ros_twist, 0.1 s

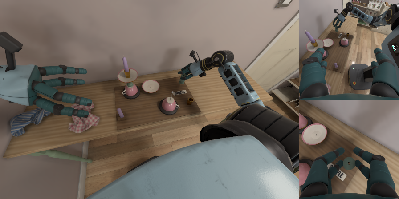R 467 -444 113, 60 23 -76, 36 -93 0, 19, tips 19 -18 131, 19 18 131, -19 21 132, -19 -21 132. L 356 38 349, -10 -82 -56, -99 3 13, 112, tips 19 66 131, 19 -66 131, -19 -66 131, -19 66 131. Camera 116 -34 568, 50 -26 -83, -46 -89 0

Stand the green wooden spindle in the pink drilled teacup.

right_twist: {linear: {x: -0.101, y: 0.107, z: 0.166}, angular: {x: -0.01, y: 0.00, z: 0.66}}
right_gripper: {position: 0.020}
right_thumb: {thumb_x: 0.000, thumb_y: 0.000, thumb_z: 0.000}
right_index: {index_x: 0.000, index_y: 0.000, index_z: 0.000}
right_middle: {middle_x: 0.000, middle_y: -0.011, middle_z: -0.010}
right_ring: {ring_x: 0.000, ring_y: 0.018, ring_z: -0.012}
left_twist: {linear: {x: 0.000, y: 0.000, z: 0.000}, angular: {x: 0.00, y: 0.00, z: 0.00}}
left_gripper: {position: 0.112}
left_thumb: {thumb_x: 0.000, thumb_y: 0.000, thumb_z: 0.000}
left_index: {index_x: 0.000, index_y: 0.000, index_z: 0.000}
left_middle: {middle_x: 0.000, middle_y: 0.000, middle_z: 0.000}
left_ring: {ring_x: 0.000, ring_y: 0.000, ring_z: 0.000}
